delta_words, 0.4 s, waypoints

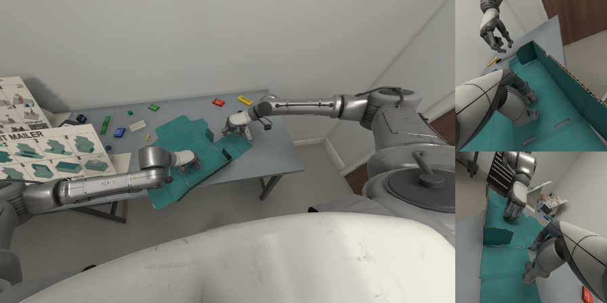R 21 603 470, -21 98 0, -98 -21 -6, 15, tips 16 28 122, 18 73 124, 7 47 81, -11 43 71. L -167 664 319, -1 100 0, -77 -1 -64, 17, tips 16 -34 134, 25 -67 135, 6 -67 135, -12 -67 131. Base. Head -13 58. Camera 683, 0 85 53, 100 0 0

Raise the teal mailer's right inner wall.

R right 16 down 21 away 43 tipnear 1 ccw 19 close 1t500500501i500499500m499500499r500500500 L left 1 down 16 tipaway 0 close 1t500499501i500499501m500500501r500501500 B500500500
